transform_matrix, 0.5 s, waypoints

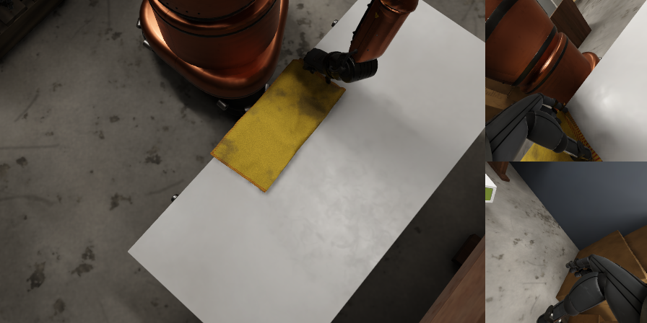R 427 -169 709, -1 1 -100, 100 0 -1, 81, tips 13 -10 103, 18 89 104, 3 90 105, -11 90 102. L 42 411 462, 0 1 -100, 6 100 1, 46, tips 11 2 105, 13 -76 106, 6 -36 62, -9 -34 56. Camera 595 685 1678, -18 -20 -96, -66 75 -3
right matrix: 0.000 1.000 -0.006 0.427 1.000 0.000 0.005 -0.169 0.005 -0.006 -1.000 0.709; gripper: 0.081; thumb: 0.013 -0.010 0.103; index: 0.018 0.089 0.104; middle: 0.003 0.090 0.105; ring: -0.011 0.090 0.102
left matrix: -0.998 0.055 -0.003 0.042 0.055 0.998 0.007 0.411 0.004 0.007 -1.000 0.462; gripper: 0.046; thumb: 0.011 0.002 0.105; index: 0.013 -0.076 0.106; middle: 0.006 -0.036 0.062; ring: -0.009 -0.034 0.056

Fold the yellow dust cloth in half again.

right matrix: 0.000 1.000 -0.006 0.427 1.000 0.000 0.004 -0.169 0.004 -0.006 -1.000 0.709
left matrix: -0.999 0.053 0.001 0.044 0.053 0.998 0.033 0.413 0.001 0.033 -0.999 0.457; gripper: 0.053; thumb: 0.011 0.010 0.103; index: 0.013 -0.077 0.106; middle: 0.006 -0.037 0.062; ring: -0.009 -0.034 0.055
